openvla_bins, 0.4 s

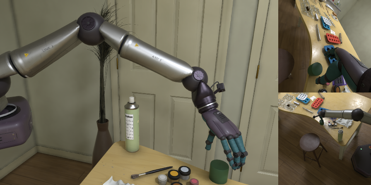R 248 182 637, 0 95 31, 60 25 -76, 88, tips 15 -5 124, 21 98 126, 4 98 125, -12 98 122, -28 99 105. Camera 465, -1 -95 -31

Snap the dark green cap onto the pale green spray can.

128 157 144 128 128 128 233 128 128 128 128 128 128 128 128 128 128 128 128 128 128 128
